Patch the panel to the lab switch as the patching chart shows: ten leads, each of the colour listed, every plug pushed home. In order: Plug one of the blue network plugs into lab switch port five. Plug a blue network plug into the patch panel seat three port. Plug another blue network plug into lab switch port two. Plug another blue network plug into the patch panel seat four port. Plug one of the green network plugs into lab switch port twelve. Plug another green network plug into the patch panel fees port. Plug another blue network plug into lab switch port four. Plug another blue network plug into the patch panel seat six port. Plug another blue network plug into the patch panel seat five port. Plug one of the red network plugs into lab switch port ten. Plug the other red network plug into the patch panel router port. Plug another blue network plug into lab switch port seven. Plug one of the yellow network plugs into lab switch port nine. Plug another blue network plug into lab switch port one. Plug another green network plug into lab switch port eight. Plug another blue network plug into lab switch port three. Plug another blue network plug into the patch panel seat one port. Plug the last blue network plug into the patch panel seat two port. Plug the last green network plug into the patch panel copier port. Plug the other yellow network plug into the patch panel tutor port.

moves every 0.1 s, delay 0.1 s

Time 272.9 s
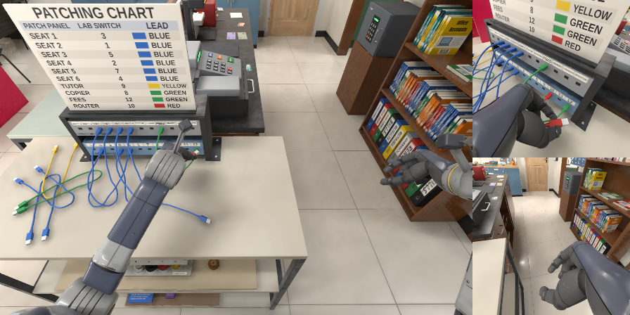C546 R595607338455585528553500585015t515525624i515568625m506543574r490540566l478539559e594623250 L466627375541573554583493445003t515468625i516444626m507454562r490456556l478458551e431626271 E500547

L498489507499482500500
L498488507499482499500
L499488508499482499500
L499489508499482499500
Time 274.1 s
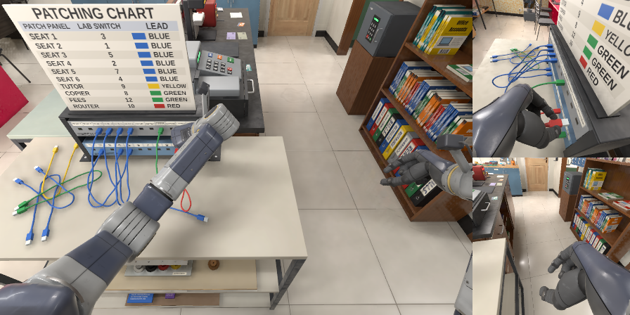C546 R595608338455585528553500585015t515525624i515568625m506543574r490540566l478539559e594623250 L464622390498575566598489516003t514468624i517444626m507454562r490456556l478458551e448607301 E500547

Lt502483495i502517493
L499500500t502485496i502516494
hold
Lt502484495
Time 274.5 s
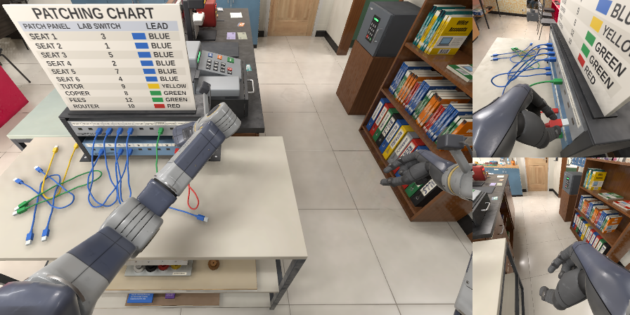C546 R595608338455585528552500585015t515525624i515568625m506543574r490540566l478539559e594623250 L464623392497575566598489518004t514468625i516445626m507454562r490456556l478458551e450605302 E500547

L499499499
hold
hold
hold
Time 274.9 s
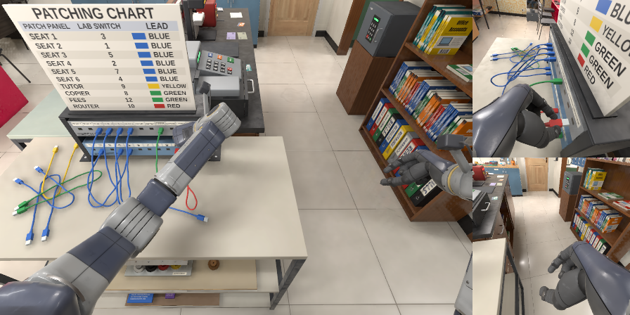C546 R595608338454585528552500585015t515525624i515568625m506543574r490540566l478539559e594623250 L464623392497575566598489518003t514468625i517444626m507454562r490456556l478458551e450605302 E500547

hold
hold
hold
hold
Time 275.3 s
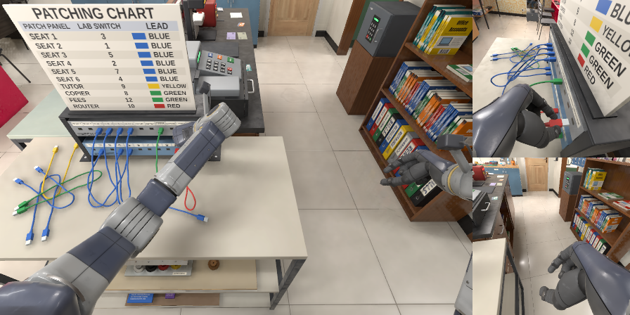C546 R595608338454585528552500585015t515525624i515568625m506543574r490540566l478539559e594623250 L464623392497575566598489518003t514468625i517444626m507454562r490456556l478458551e450605302 E500547

hold
hold
hold
hold
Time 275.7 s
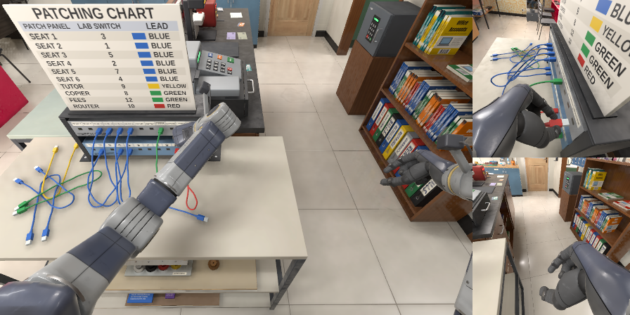C546 R595608338454585528552500585015t515525624i515568625m506543574r490540566l478539559e594623250 L464623392497575566598489518003t514468625i517444626m507454562r490456556l478458551e450605302 E500547

hold
hold
L499498501498500501500
L499496503496500502500
L499497503
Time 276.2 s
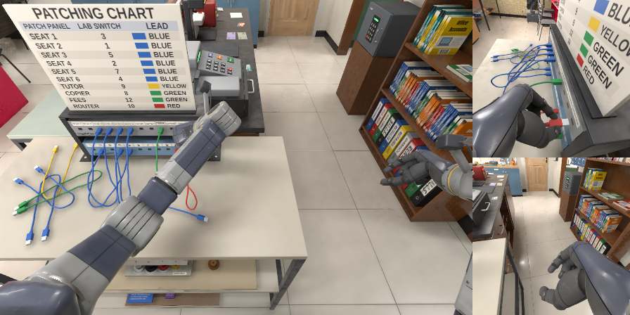C546 R595608338455585528552500585015t515525624i515568625m506543574r490540566l478539559e594623250 L464623393496577564598490518003t514468625i517444626m507454562r490456556l478458551e451604303 E500547

L499498502t503485496
hold
L499499499
hold
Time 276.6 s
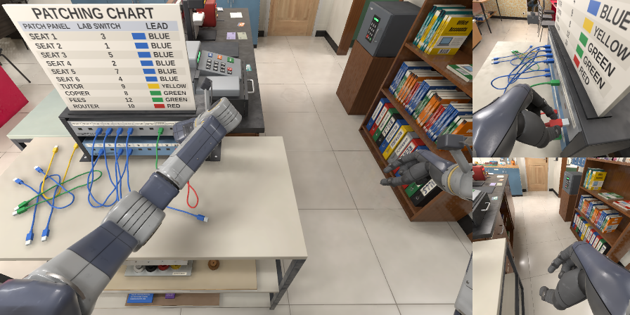C546 R595608338454585528552500585015t515525624i515568625m506543574r490540566l478539559e594623250 L464622394495578563598491518003t515468625i517444626m507454562r490456556l478458551e452602304 E500547

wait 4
L499500499
L500500500
L500500501
L499499502
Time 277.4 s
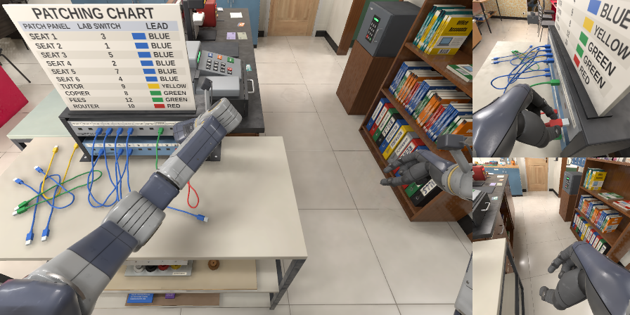C546 R595608338454585528552500585015t515525624i515568625m506543574r490540566l478539559e594623250 L464622394495578563598491518003t515468625i517444626m507454562r490456556l478458551e452602304 E500547

L498499502
hold
L499499500t504482494i502519492
Lt505479493i503522491
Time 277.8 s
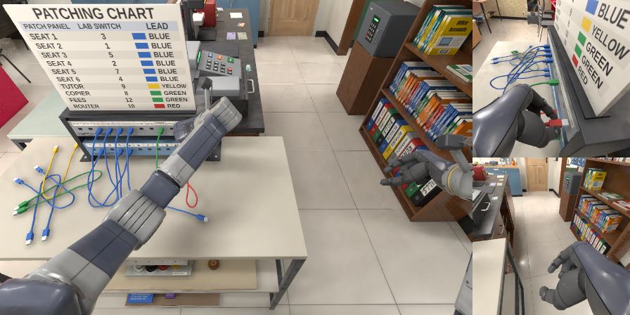C546 R595608338454585528552500585015t515525624i515568625m506543574r490540566l478539559e594623250 L464622395496578563598491518003t514467625i517444626m507454562r490456556l478458551e452601305 E500547

Lt505476491i504524489
Lt504484495i503516494
hold
Lt503485495
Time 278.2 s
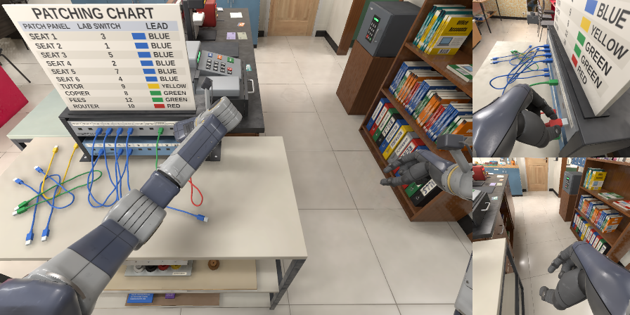C546 R595608338454585528552500585015t515525624i515568625m506543574r490540566l478539559e594623250 L464622395496578563598491518003t515467625i517444626m507454562r490456556l478458551e452601305 E500547

hold
hold
hold
hold
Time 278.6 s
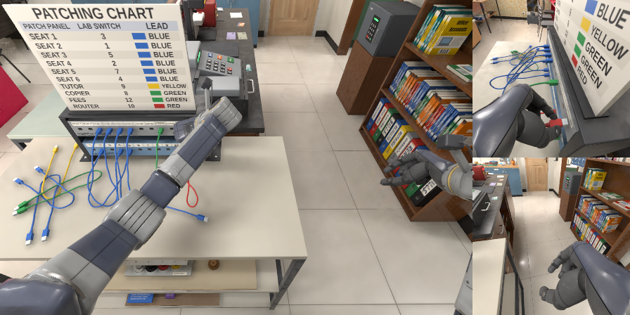C546 R595608338454585528552500585015t515525624i515568625m506543574r490540566l478539559e594623250 L464622395496578563598491518004t515468625i517444626m507454562r490456556l478458551e452601305 E500547

hold
hold
hold
hold
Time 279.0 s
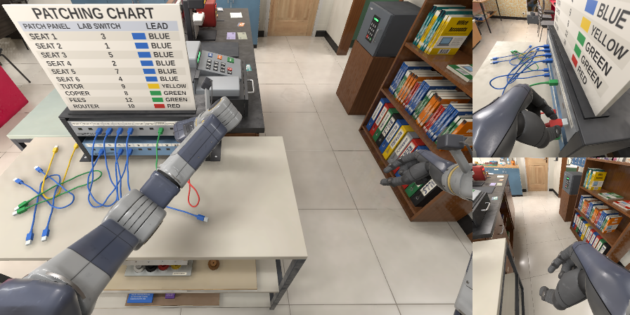C546 R595608338454585528552500585015t515525624i515568625m506543574r490540566l478539559e594623250 L464622395495578563598491518004t515468625i517444626m507454562r490456556l478458551e452601305 E500547

L499499500500502501500
L499498501499504501500
L500498502
L500499503500501500500
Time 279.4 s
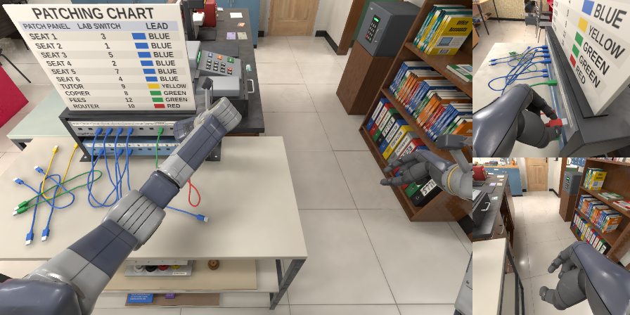C546 R595608338454585528552500585015t515525624i515568625m506543574r490540566l478539559e594623250 L464622395496578562599492515003t515468625i516444626m507454562r490456556l478458551e452601305 E500547

Lt503481494i503519493
Lt503478493i503521491
Lt504476491i504525489
Lt504475490i503528486
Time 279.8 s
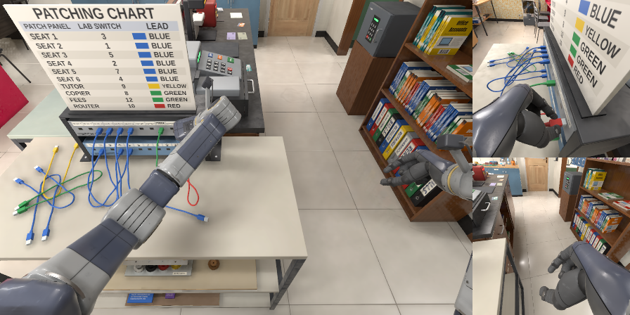C546 R595608338454585528552500585015t515525624i515568625m506543574r490540566l478539559e594623250 L464622396497578562599493515003t515467624i519444627m507454562r490456556l478458551e452601305 E500547

Lt504473488i503531484
Lt505474490i505528487
L501499501t506468486i507533482
L502499504t506463481i508538477
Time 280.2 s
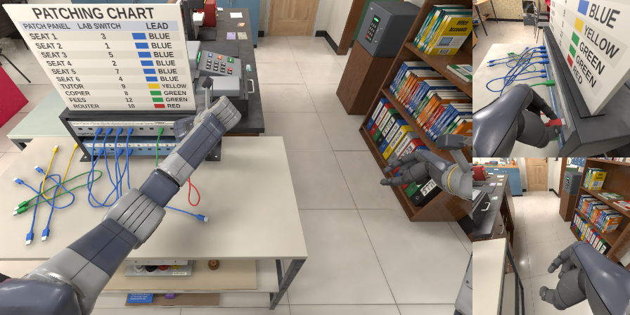C546 R595608338455585528552500585015t515525624i515568625m506543574r490540566l478539559e594623250 L464622396497578562599493515002t514467624i516444626m507454562r490456556l478458551e452601305 E500547

L502500508t507459478i509541473
L501500510
L501500509t509462479
Lt509463480
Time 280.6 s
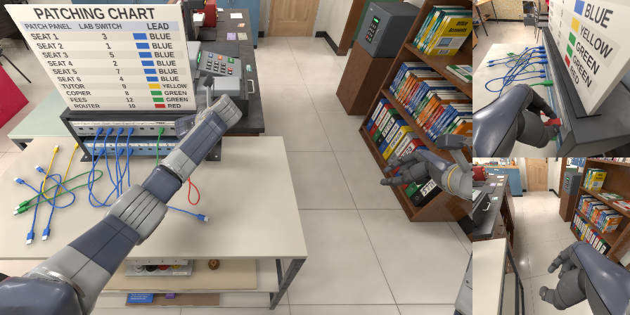C546 R595607339455585528553500585015t515525624i515568625m506543574r490540566l478539559e594623251 L464622399496578562599493515001t512464623i516443627m507454562r490456556l478458551e454599307 E500547

L500500500
L498500495
L498500494t510464481i510545472
Lt508465482i509543473
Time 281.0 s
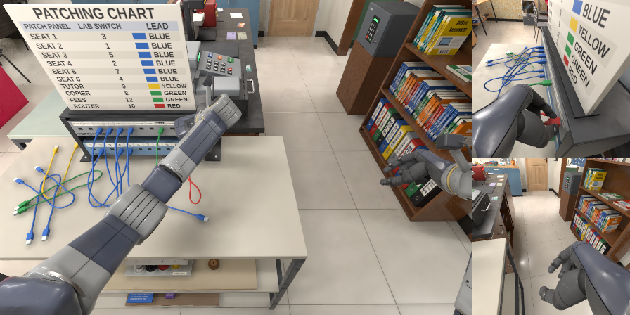C546 R595608338454585528552500585015t515525624i515568625m506543574r490540566l478539559e594622250 L464622398497578562599492514000t513464623i516442627m507454562r490456556l478458551e453599306 E500547

Lt507472487i507537480
Lt507469485i508540477
Lt506471488i507536481
Lt502486496i502516495
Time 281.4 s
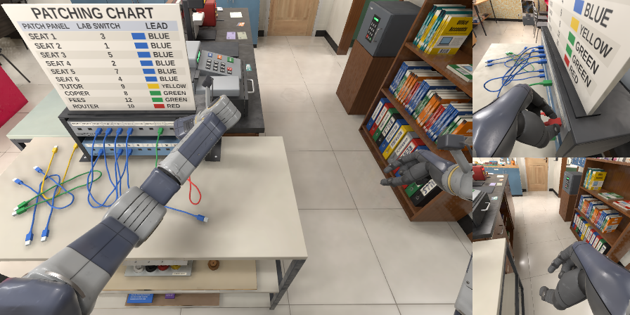C546 R595608338455585528552500585015t515525624i515568625m506543574r490540566l478539559e594623249 L464622398497578563599493514001t514465624i516443626m507454562r490456556l478458551e453600305 E500547

Lt500499499i500499500
Lt500500499i500497500
Lt500501499i500496500
Lt500502499i500496499
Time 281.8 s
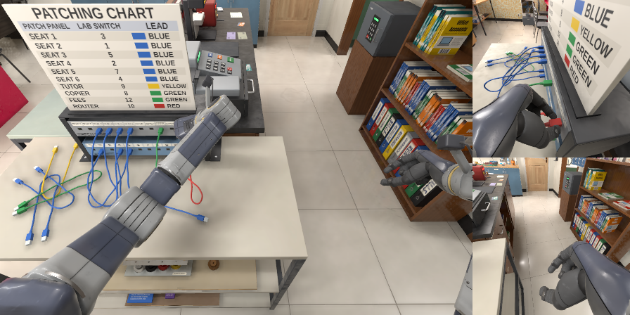C546 R595608338454585528552500585015t515525624i515568625m506543574r490540566l478539559e594623250 L464622398497578563599492514005t514467624i516441627m507454562r490456556l478458551e453600305 E500547

Lt500507500i499491499m500501504r500502504l501502502
Lt501506501i499494499m500500505r500501503l500501503
Lt501503501m500503506r500502506l501502506
Lm500501506l500500504
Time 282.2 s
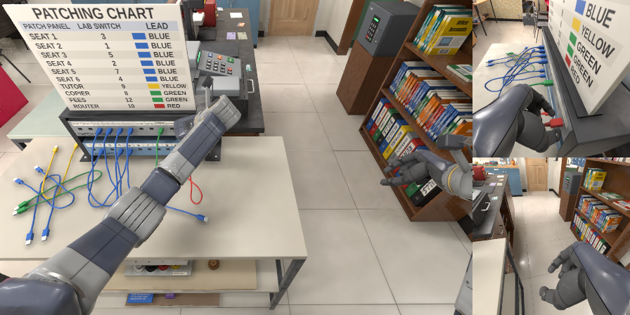C546 R595608338454585528552500585015t515525624i515568625m506543574r490540566l478539559e594623250 L464622397497578562599492514013t514473624i515434626m507455565r490458558l478459553e453600305 E500547

Li500501500m500499504r500500504l500500502
Lt500499500m499499504r500500502l500500502
Lm499501503r500500502
L499497497m500501503r500500502
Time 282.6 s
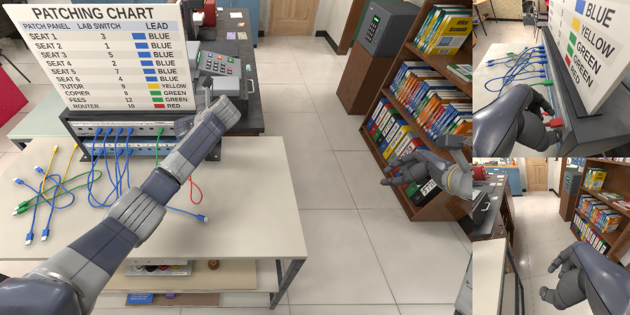C546 R595608338454585528552500585015t515525624i515568625m506543574r490540566l478539559e594623250 L464622397497578562599492514013t515473624i515433626m507456571r490459563l478460557e452600305 E500547

L498493494r500500502l500500501
L497486489501502500500r500501501
L497480485501504500500r500501501
L496476481500508501500l501501501e483507495
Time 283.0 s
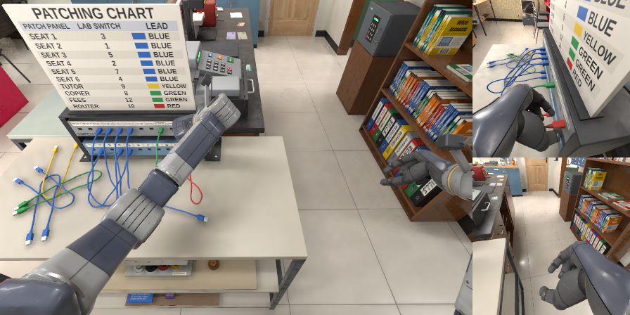C546 R595608338454585528552500585015t515525624i515568625m506543574r490540566l478539559e594623250 L463619395498578563599492513012t515472624i515434626m507457574r490459565l478460559e451601304 E500547

L496476479500513501500t500501500i499499500e478510492
L496481480501516500500e477513488
L496488481501517500500t500502500i500498500
L496496483501518501500
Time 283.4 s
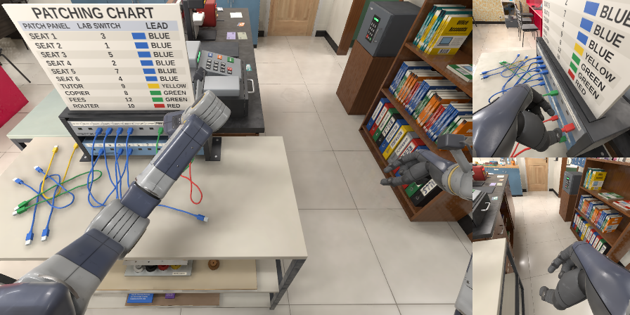C546 R595607338454585528552500585015t515525624i515568625m506543574r490540566l478539559e594622250 L463609387508577563600493495013t515473624i515433626m507457574r490460566l479461559e442606301 E500547

L496502484501519501500
L497504485501518500500
L497505485501518500500
L497506485502518500500
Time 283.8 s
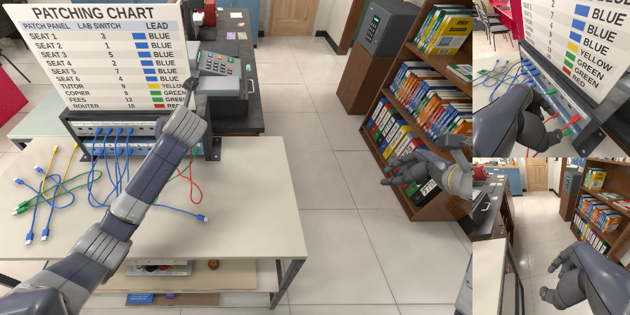C546 R595608338454585528552500585015t515525624i515568625m506543574r490540566l478539559e594622250 L462609380525577559595494468015t515474624i515432626m507456574r490460566l479461559e434614291 E500547

L496506485502518500500
L496506485501518500500e487513474
L496505486501518500500e488511475
L496505486501519499500e491510475
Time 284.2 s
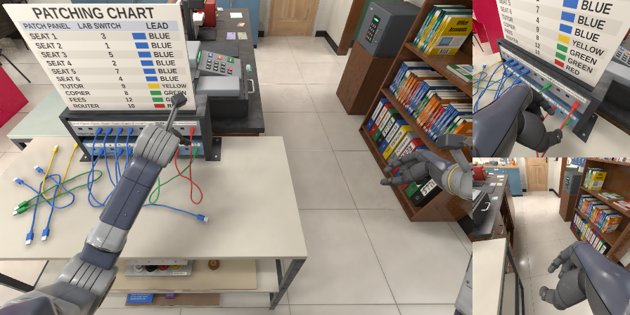C546 R595607338454585528552500585015t515525624i515568625m506543574r490540566l478539559e594622250 L462612374540576552582496443015t515474624i515432626m507456574r490460566l479461559e429621279 E500547

L496505486501519499500e493509476
L496505487501518500500
L496505487501517500500
L497503491501512499500
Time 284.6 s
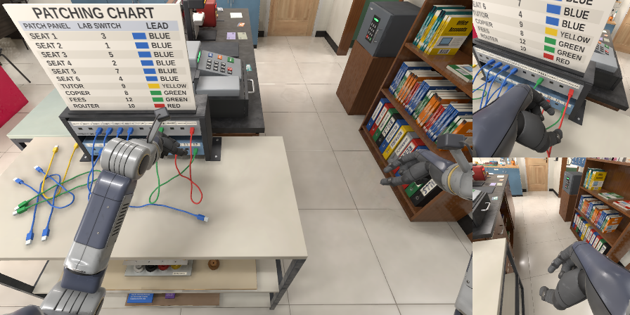C546 R595607338454585528552500585015t515525624i515568625m506543574r490540566l478539559e594622250 L461614368553575540563496423015t515474624i515432626m507456574r490460566l479461559e426625269 E500547

hold
hold
L500500499
hold
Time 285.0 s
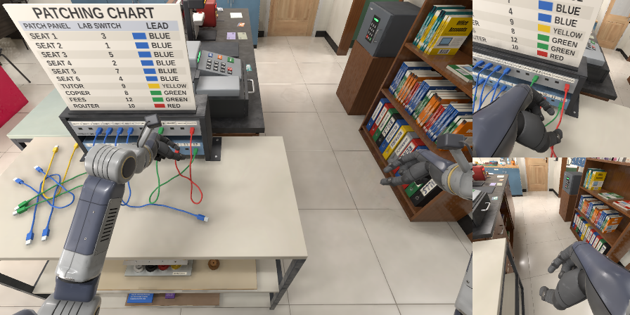C546 R595607338455585528552500585015t515525624i515568625m506543574r490540566l478539559e594622250 L461615365558574535555497416015t515474624i515432626m507456574r490460566l479461559e425626266 E500547

hold
hold
L499500498
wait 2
L499502493501508500500
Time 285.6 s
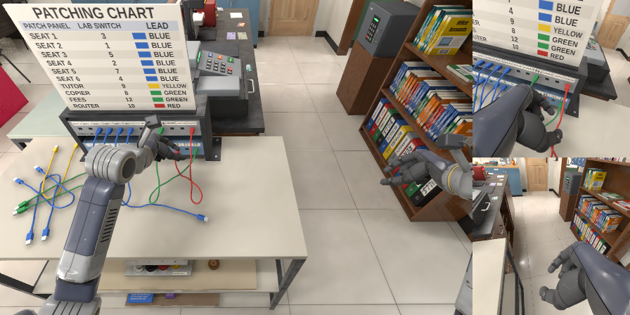C546 R595607338455585528552500585015t515525624i515568625m506543574r490540566l478539559e594622250 L461615365558574535555496416015t515474624i515432626m507456574r490460566l479461559e425626266 E500547

L497505488501516500500
L496505486501518499500
L497505487501518499500
L497505487501519499500
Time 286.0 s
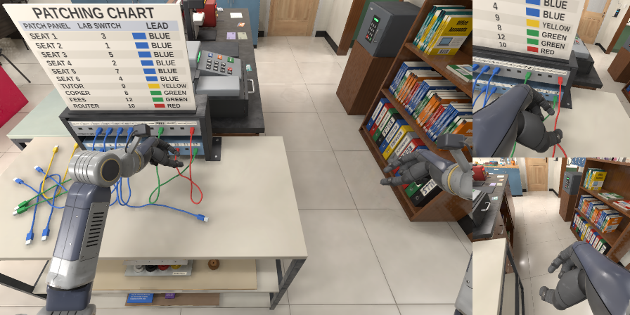C546 R595607338455585528552500585015t515525624i515568625m506543574r490540566l478539559e594622250 L460617360564573522535497406015t515474624i515432626m507456574r490460566l479461559e424627262 E500547

L497505487501519499500
L497504487501518499500e489496498
L497505486501518499500
L497506486501519499500
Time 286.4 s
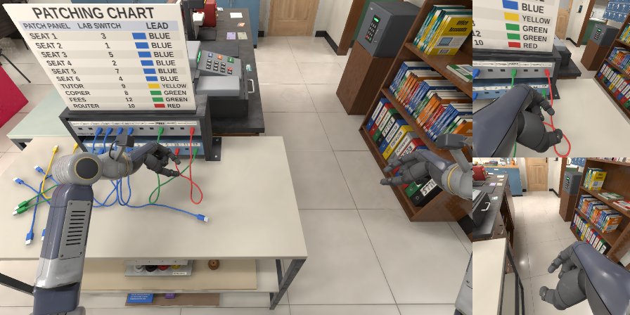C546 R595607338455585528552500585015t515525624i515568625m506543574r490540566l478539559e594622250 L459620354569572504508499400015t515474624i515432626m507456574r490460566l479461559e421626260 E500547

L497506487500519499500
L497505487500518499500
L498506487501517499500
L500510489501514500500
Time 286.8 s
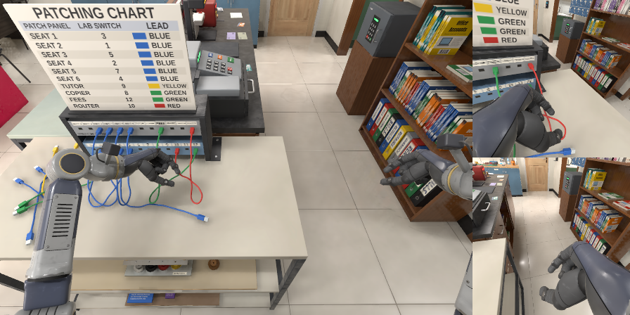C546 R595607338455585528552500585015t515525624i515568625m506543574r490540566l478539559e595622250 L458622348569571485480500402015t515474624i515432626m507456574r490460566l479461559e418624261 E500547

L501514491500510500500
L502519494500506500500
L503524496
L504526498
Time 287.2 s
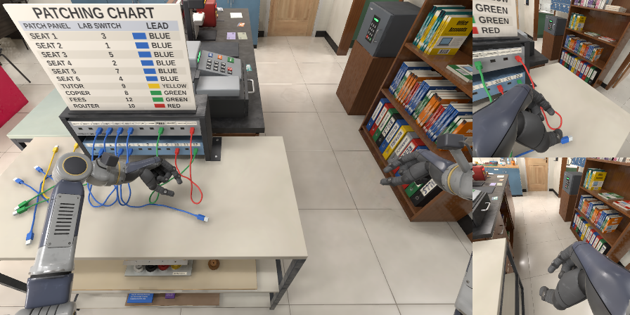C546 R595607338455585528552500585015t515525624i515568625m506543574r490540566l478539559e594622250 L459630344566571477467500406015t515474624i515432626m507456574r490460566l479461559e418624261 E500547

L503525498500500500500
L503525498
L503526497e506504493
L503526497e505503493
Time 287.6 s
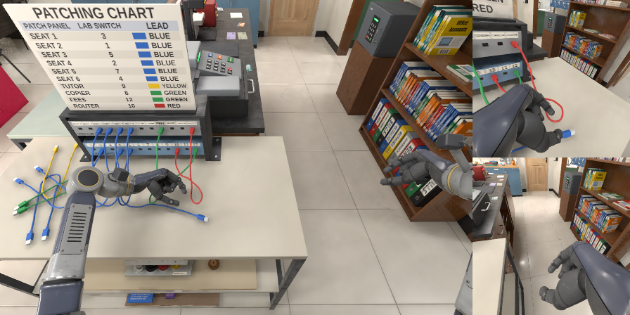C546 R595607338455585528552500585015t515525624i515568625m506543574r490540566l478539559e594622250 L461641344567571477467500406015t515474624i515432626m507456574r490460566l479461559e422627258 E500547

L503525497
L503524498
L503522499
L501516499
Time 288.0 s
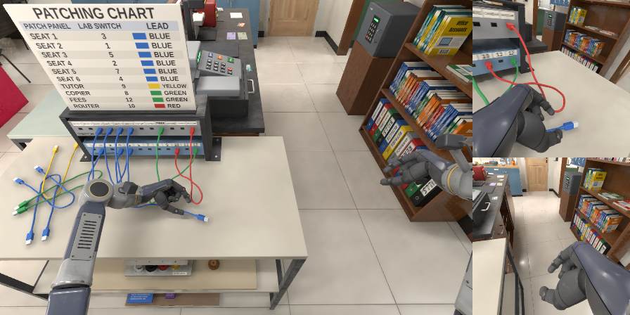C546 R595608338455585528552500585015t515525624i515568625m506543574r490540566l478539559e594623250 L462653343567571477467500406015t515474624i515432626m507456574r490460566l479461559e425628255 E500547

L501511498
L500505499
hold
hold
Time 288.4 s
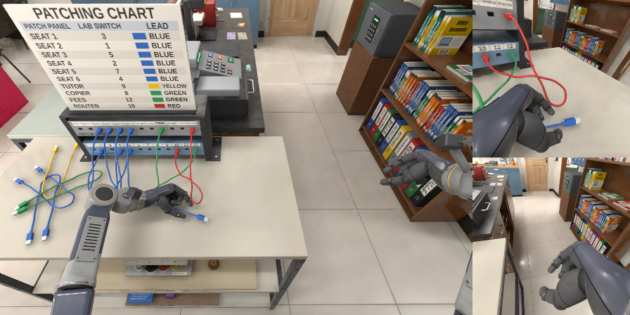C546 R595608338455585528552500585015t515525624i515568625m506543574r490540566l478539559e594623250 L462657343567571477467500406015t515474624i515432626m507456574r490460566l479461559e426629255 E500547

hold
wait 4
L500499500e494498501
Le486495500
L499499499e481493499
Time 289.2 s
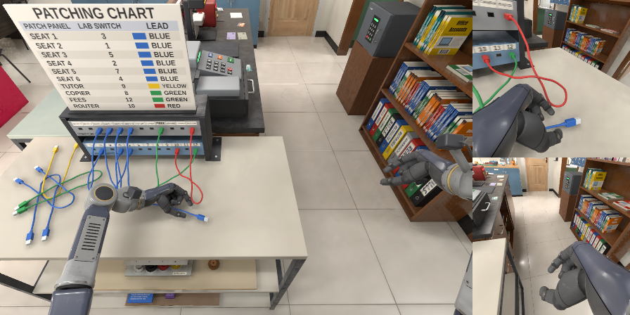C546 R595608338455585528552500585015t515525624i515568625m506543574r490540566l478539559e594622250 L462656344566571477467500406015t515474624i515432626m507456574r490460566l479461559e425629255 E500547

Le479491499
Le478490499
Le477488500
Le477487501
